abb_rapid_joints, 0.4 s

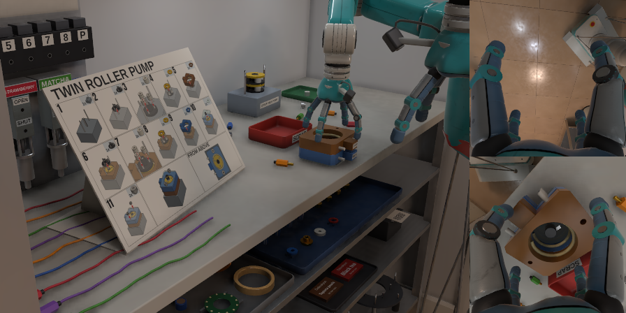R joints 86 81 -85 132 94 -75 115, 345 -288 71, 0 0 -100, 69 -73 0, 120, tips 0 -62 124, 72 0 124, 0 71 124, -72 0 123. L joints 88 69 -50 105 -72 112 -30, 418 280 265, 0 0 -100, 0 -100 0, 126, tips 0 73 123, 73 0 123, 0 -73 123, -73 0 123. Torso joints 408. Base. Camera 808 845 484, -18 -91 -37, -98 19 1
T_ROB_R: MoveAbsJ [86.1,81.3,-85.5,132.4,93.9,-75.3,114.7], vmax, fine, tool0;
T_ROB_R: g_MoveTo 120.0;
T_ROB_R: Set_thumb [0.0,-62.5,123.8];
T_ROB_R: Set_index [72.0,0.0,123.6];
T_ROB_R: Set_middle [0.0,70.9,123.7];
T_ROB_R: Set_ring [-72.3,0.0,123.3];
T_ROB_L: MoveAbsJ [87.8,69.0,-49.6,104.6,-71.8,111.9,-29.8], vmax, fine, tool0;
T_ROB_L: g_MoveTo 126.1;
T_ROB_L: Set_thumb [0.0,72.7,123.1];
T_ROB_L: Set_index [72.8,0.0,123.1];
T_ROB_L: Set_middle [0.0,-72.8,123.1];
T_ROB_L: Set_ring [-72.8,0.0,123.1];
Set_torso [407.7];
Set_base [0.0,0.0,0.0];

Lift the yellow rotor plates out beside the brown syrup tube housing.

T_ROB_R: MoveAbsJ [87.0,90.8,-82.5,127.7,100.6,-79.1,94.6], vmax, fine, tool0;
T_ROB_R: g_MoveTo 113.6;
T_ROB_R: Set_thumb [0.0,-59.2,123.5];
T_ROB_R: Set_index [65.1,0.0,123.3];
T_ROB_R: Set_middle [0.0,64.8,123.3];
T_ROB_R: Set_ring [-65.3,0.0,123.2];
